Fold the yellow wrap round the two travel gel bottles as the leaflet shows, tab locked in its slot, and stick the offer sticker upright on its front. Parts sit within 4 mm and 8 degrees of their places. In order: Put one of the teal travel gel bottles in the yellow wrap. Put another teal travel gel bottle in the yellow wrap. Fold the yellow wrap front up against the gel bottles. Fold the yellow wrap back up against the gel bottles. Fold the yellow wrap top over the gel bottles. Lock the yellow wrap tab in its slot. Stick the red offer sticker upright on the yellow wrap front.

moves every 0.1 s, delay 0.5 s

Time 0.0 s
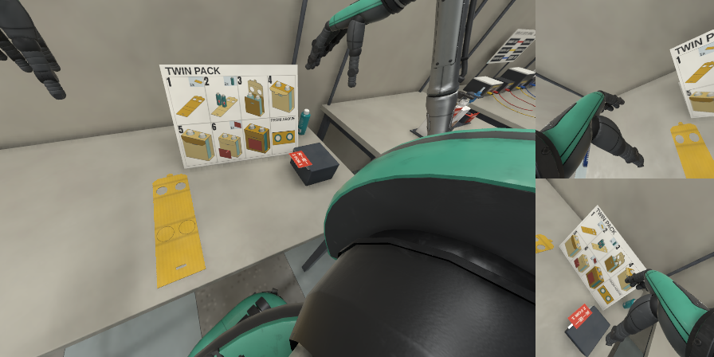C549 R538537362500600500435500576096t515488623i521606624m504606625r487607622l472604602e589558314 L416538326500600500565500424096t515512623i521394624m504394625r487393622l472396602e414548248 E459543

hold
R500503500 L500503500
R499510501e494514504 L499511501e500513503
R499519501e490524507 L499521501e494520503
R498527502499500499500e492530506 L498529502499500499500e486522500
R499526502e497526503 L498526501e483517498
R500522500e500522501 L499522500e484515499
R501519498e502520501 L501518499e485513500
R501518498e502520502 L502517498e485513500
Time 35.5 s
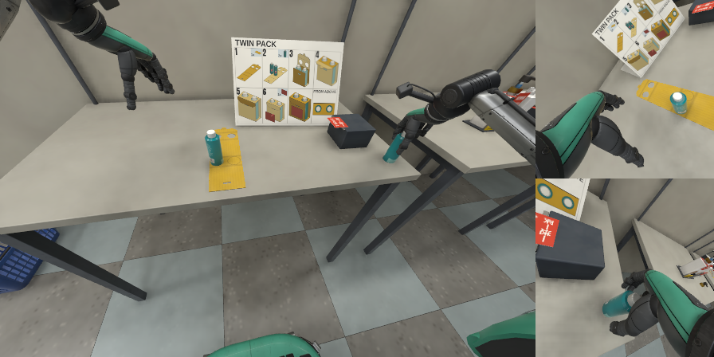C546 R607580368500600500540500592067t515506625i524588626m506588626r490540566l478539559e617553265 L431549360501600495468496405096t515512623i521394624m504394625r487393622l472396602e405544271 E488532

Rt500501499i499497499m500499499
Rt501511497i499497498m500495497r500500498l501501499
R500500500t502520495i498494497m500490496r500500497l501500497
R500498500i499492498l501500497
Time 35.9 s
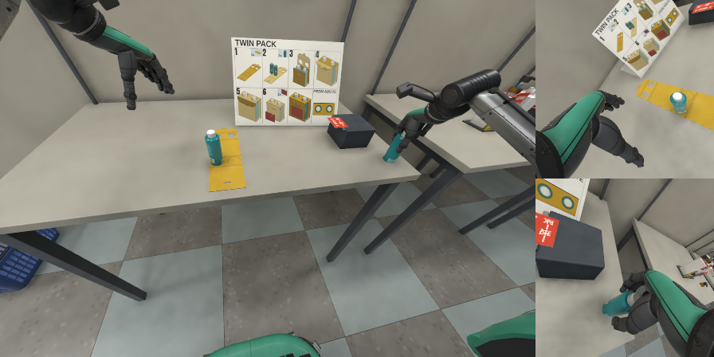C546 R607580368500600500540500592043t515515625i524574626m506573626r490540566l478539559e617553265 L431549360501600495468496405096t515512623i521394624m504394625r487393622l472396602e404544270 E488532

R500490500t501520496i499490498m500488497r500500497l501500497
R500481500r500500497
R500475500m500488496l500500498
R500473500t501522495r500500497l500500498
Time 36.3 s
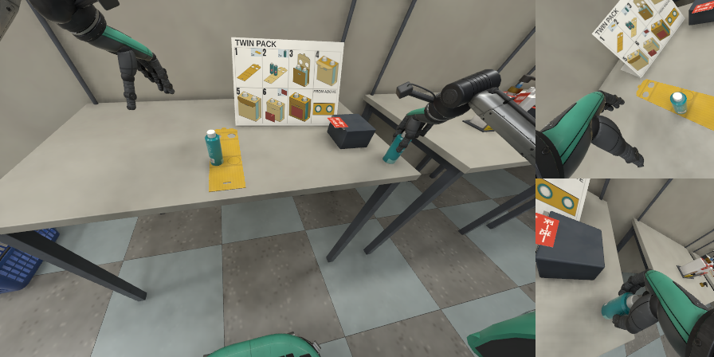C546 R607580368500600500540500592034t515518625i524567625m506569625r490540566l479539559e617553265 L431549360501600495468496405096t515512623i521394624m504394625r487393622l472396602e404544270 E488532

R500475500t501525494i498489497m499487495l500500498
R499479500t501528492i498488496m499485494r500500497l500501498
R499487500t502529492l500501498
Rr499501498
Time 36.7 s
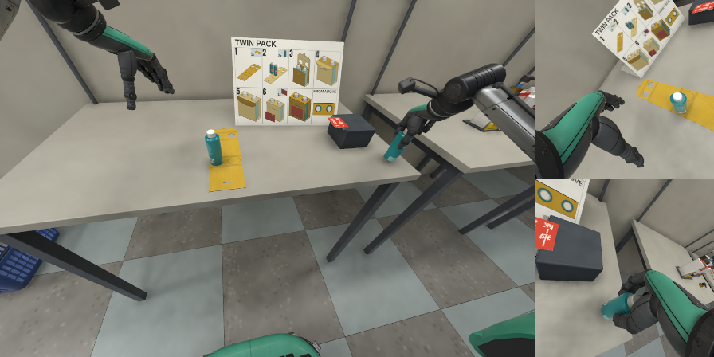C546 R607577368500600500540500592032t516520624i524566625m506568626r490540562l480539556e616552266 L431549360501600495468496405096t515512623i521394624m504394625r487393622l472396602e404544270 E488532

Rl500501499
hold
R498499499r500501499l500501499
R487497497500498500500
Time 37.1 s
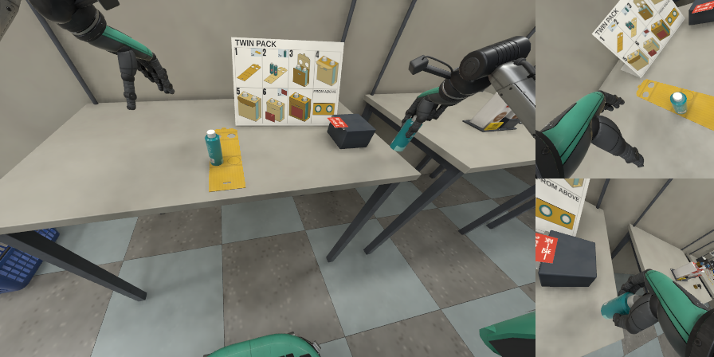C546 R606567368500600500540500592032t515520624i524566625m506568626r491540559l479540553e615551269 L431549360501600495468496405096t515512623i521394624m504394625r487393622l472396602e404544270 E488532

R473496495500495500500
R458494493501492499500r500501499
R449494491501491499500
R445493490500490500500
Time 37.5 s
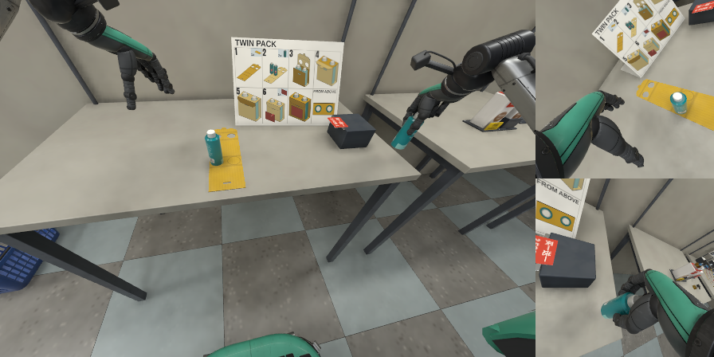C546 R606566368500600500540500592032t515520624i524566625m506568626r490541557l478541551e614551270 L431549360501600495468496405096t515512623i521394624m504394625r487393622l472396602e404544270 E488532

R444492491500490500500
R444493492500490500500
R444495492499490500500
R445497493500490500500e481505519
